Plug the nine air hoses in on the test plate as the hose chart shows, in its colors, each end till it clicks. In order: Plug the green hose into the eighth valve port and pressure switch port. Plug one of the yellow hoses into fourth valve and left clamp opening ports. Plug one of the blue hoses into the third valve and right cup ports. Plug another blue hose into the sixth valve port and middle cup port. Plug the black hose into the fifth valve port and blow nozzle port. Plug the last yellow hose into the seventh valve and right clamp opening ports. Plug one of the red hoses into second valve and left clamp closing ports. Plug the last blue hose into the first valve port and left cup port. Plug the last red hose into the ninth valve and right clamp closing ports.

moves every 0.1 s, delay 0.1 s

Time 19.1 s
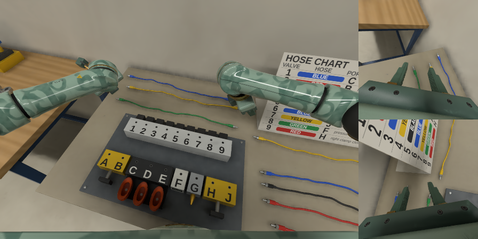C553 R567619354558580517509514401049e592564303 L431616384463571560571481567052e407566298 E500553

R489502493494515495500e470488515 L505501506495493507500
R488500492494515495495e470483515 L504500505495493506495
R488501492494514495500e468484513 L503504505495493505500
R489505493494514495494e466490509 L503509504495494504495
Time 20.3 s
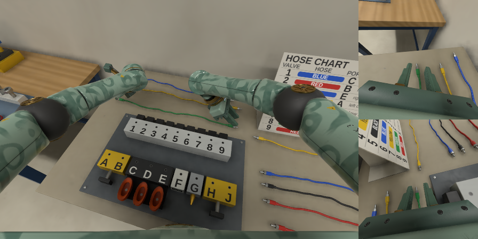C553 R558632348568570479471500404028e564565308 L433631388443571542559500580033e432570305 E500553

R500500500 L504485497500500500522
L508470494500500500540
L509464493500500500540
L509467492500500500511
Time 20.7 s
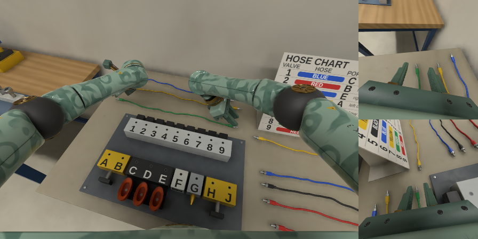C553 R558632348568571479471500404028e564565308 L436621386444571542560500580075e427568305 E500553

L506479495
hold
hold
hold
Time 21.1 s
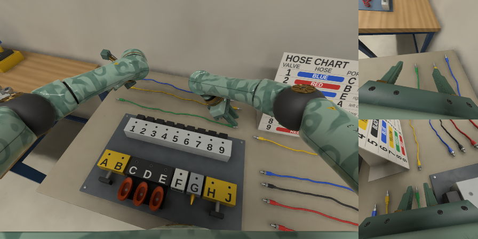C553 R558632348568571480471500404028e564565308 L438616385444571542560500580077e426567305 E500553

L500499499500500500478
L500501500
L499504501
L499505501
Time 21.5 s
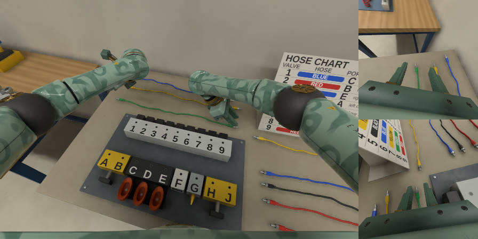C553 R558632348568571480471500404028e564565308 L437616386444571542560500580055e426567305 E500553

L499504500
L499505500
L499505501
L499505501
